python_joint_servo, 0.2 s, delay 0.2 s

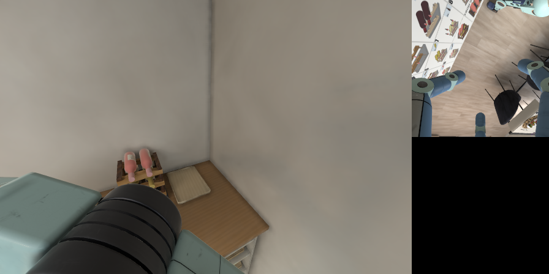R joints -54 37 58 8 91 -126, 305 489 326, -24 0 -97, -97 1 24, 99, tips 0 -34 147, 60 34 147, -60 34 146. Torso joints 320. Base. Camera 50 168 743, 80 -41 -44, -45 -89 0
arm.servo_j([-0.944, 0.645, 1.006, 0.145, 1.593, -2.196])
arm.gripper.move(0.099)
arm.move_thumb(0.000, -0.034, 0.147)
arm.move_index(0.060, 0.034, 0.147)
arm.move_middle(-0.060, 0.034, 0.146)
torso.move(0.320)
base.move(0.000, 0.000, 0.000)

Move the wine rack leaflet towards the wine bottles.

arm.servo_j([-0.942, 0.650, 0.999, 0.146, 1.597, -2.198])
arm.move_middle(-0.059, 0.035, 0.146)
base.move(0.046, 0.010, 0.000)
